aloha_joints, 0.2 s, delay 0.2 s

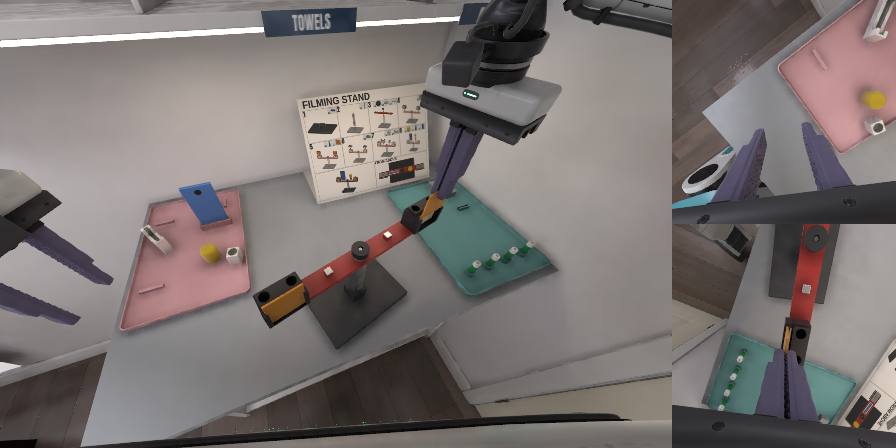R joints 117 42 -94 104 -71 101 -60, 431 -195 1116, 5 -6 -100, 85 53 1, 2. L joints 97 84 -74 131 -73 107 -51, 300 340 1057, 0 0 -100, 98 -19 0, 45. Torso joints 386. Base. Head -3 48. Camera 149 -4 1354, 67 -3 -74, -5 -100 0
[1.701, 1.461, -1.293, 2.290, -1.282, 1.864, -0.883, 0.36, 2.039, 0.734, -1.638, 1.807, -1.241, 1.759, -1.047, 0.02, 0.386, 0.000, 0.000, 0.000, -0.051, 0.838]

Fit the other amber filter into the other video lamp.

[1.701, 1.461, -1.293, 2.290, -1.282, 1.864, -0.884, 0.36, 2.034, 0.728, -1.638, 1.798, -1.242, 1.758, -1.051, 0.02, 0.386, 0.000, 0.000, 0.000, -0.052, 0.838]
